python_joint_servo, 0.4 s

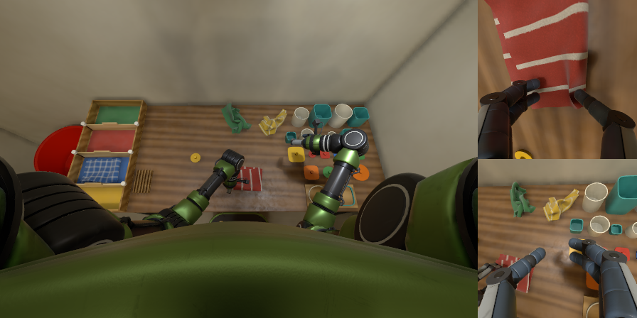R joints 29 -9 115 58 -106 56, 462 -260 252, 53 20 -83, 21 -97 -10, 34, tips 0 -26 145, 12 25 147, -12 25 147. L joints -35 -3 81 10 -104 20, 338 31 28, 19 -5 -98, -95 25 -20, 50, tips 0 34 145, 12 -33 147, -12 -33 147. Torso joints 806. Base. Head 0 69. Camera 88 -1 986, 36 0 -93, 0 -100 0
right.servo_j([0.503, -0.165, 2.012, 1.013, -1.859, 0.972])
right.gripper.move(0.034)
right.move_thumb(0.000, -0.026, 0.145)
right.move_index(0.012, 0.025, 0.147)
right.move_middle(-0.012, 0.025, 0.147)
left.servo_j([-0.607, -0.056, 1.410, 0.171, -1.824, 0.353])
left.gripper.move(0.050)
left.move_thumb(0.000, 0.034, 0.145)
left.move_index(0.012, -0.033, 0.147)
left.move_middle(-0.012, -0.033, 0.147)
torso.move(0.806)
base.move(0.000, 0.000, 0.000)
head.move(0.000, 1.200)

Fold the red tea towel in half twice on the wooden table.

right.gripper.move(0.035)
right.move_index(0.012, 0.026, 0.146)
right.move_middle(-0.012, 0.026, 0.147)
left.servo_j([-0.562, 0.023, 1.289, 0.235, -1.894, 0.393])
left.move_thumb(0.000, 0.035, 0.145)
left.move_index(0.012, -0.032, 0.146)
head.move(0.000, 1.199)
